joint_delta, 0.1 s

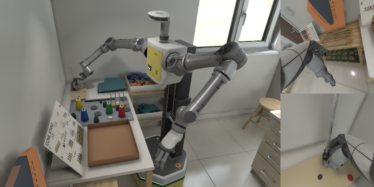R joints 45 76 -80 66 -133 18 -71, 639 -621 38, 38 25 -89, 55 -83 0, 32, tips 15 27 134, 26 75 136, 7 75 135, -11 44 71. L joints 35 121 -78 111 -113 15 -124, 378 617 214, 0 0 -100, -92 -40 0, 104, tips 9 10 133, 25 -112 135, 6 -113 135, -11 -113 131. Torso joints 771. Base. Camera 784 1187 948, -37 -79 -49, -91 42 2

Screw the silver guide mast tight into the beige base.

R516503462481546448454499t500500500i500500500m500501500r500500500 L500500500500499500501500 B500500500
